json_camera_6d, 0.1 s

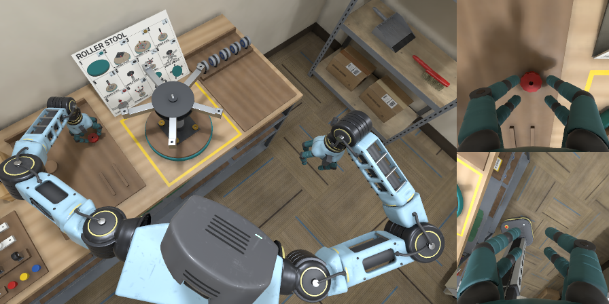R 270 23 804, -8 35 93, 95 31 -4, 36, tips 19 -26 131, 19 26 131, -19 26 131, -19 -26 131. L -578 -77 1070, -8 35 93, 78 -57 28, 40, tips 19 28 131, 19 -28 131, -19 -28 131, -19 28 131. Base. Camera 1861, 9 -35 -93
{"right": {"position": [0.270, 0.023, 0.804], "rotation": [0.305, -0.881, 0.360, 0.949, 0.313, -0.038], "gripper": 0.036, "thumb": [0.019, -0.026, 0.131], "index": [0.019, 0.026, 0.131], "middle": [-0.019, 0.026, 0.131], "ring": [-0.019, -0.026, 0.131]}, "left": {"position": [-0.578, -0.077, 1.070], "rotation": [-0.625, -0.748, 0.223, 0.777, -0.566, 0.277], "gripper": 0.040, "thumb": [0.019, 0.028, 0.131], "index": [0.019, -0.028, 0.131], "middle": [-0.019, -0.028, 0.131], "ring": [-0.019, 0.028, 0.131]}, "base": [0.000, 0.000, 0.000]}

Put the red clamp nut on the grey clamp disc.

{"right": {"position": [0.270, 0.023, 0.804], "rotation": [0.305, -0.881, 0.360, 0.949, 0.314, -0.037], "gripper": 0.036, "thumb": [0.019, -0.026, 0.131], "index": [0.019, 0.027, 0.131], "middle": [-0.019, 0.026, 0.131], "ring": [-0.019, -0.026, 0.131]}, "left": {"position": [-0.581, -0.067, 1.090], "rotation": [-0.625, -0.748, 0.224, 0.777, -0.566, 0.277], "gripper": 0.040, "thumb": [0.019, 0.029, 0.131], "index": [0.019, -0.028, 0.131], "middle": [-0.019, -0.028, 0.131], "ring": [-0.019, 0.028, 0.132]}, "base": [0.000, 0.000, 0.000]}
